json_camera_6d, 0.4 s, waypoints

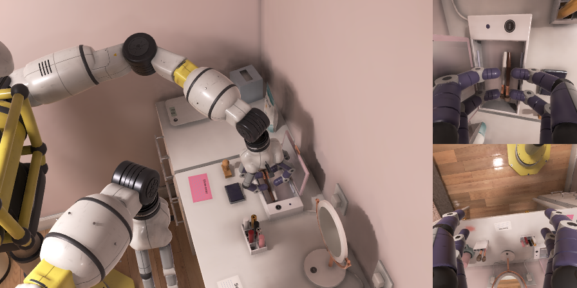R -159 307 1360, 7 65 75, -15 -74 66, 202, tips 29 -117 235, 29 116 235, -29 116 235, -29 -116 235. L 199 140 1838, 24 60 76, -93 36 1, 23, tips 29 26 209, 29 -23 210, -29 -24 210, -29 24 210. Camera 2301, -7 -65 -75
{"right": {"position": [-0.159, 0.307, 1.360], "rotation": [-0.985, 0.163, -0.048, -0.154, -0.739, 0.655], "gripper": 0.202, "thumb": [0.029, -0.117, 0.235], "index": [0.029, 0.116, 0.235], "middle": [-0.029, 0.116, 0.235], "ring": [-0.029, -0.116, 0.235]}, "left": {"position": [0.199, 0.140, 1.838], "rotation": [0.267, 0.715, -0.646, -0.934, 0.358, 0.010], "gripper": 0.023, "thumb": [0.029, 0.026, 0.209], "index": [0.029, -0.023, 0.210], "middle": [-0.029, -0.024, 0.210], "ring": [-0.029, 0.024, 0.210]}}

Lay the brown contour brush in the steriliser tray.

{"right": {"position": [-0.159, 0.307, 1.360], "rotation": [-0.985, 0.163, -0.048, -0.154, -0.739, 0.655], "gripper": 0.202, "thumb": [0.029, -0.117, 0.235], "index": [0.029, 0.116, 0.235], "middle": [-0.029, 0.116, 0.235], "ring": [-0.029, -0.116, 0.235]}, "left": {"position": [0.175, 0.109, 1.793], "rotation": [0.266, 0.715, -0.646, -0.933, 0.359, 0.012], "gripper": 0.024, "thumb": [0.029, 0.026, 0.210], "index": [0.029, -0.025, 0.210], "middle": [-0.029, -0.025, 0.210], "ring": [-0.029, 0.025, 0.210]}}
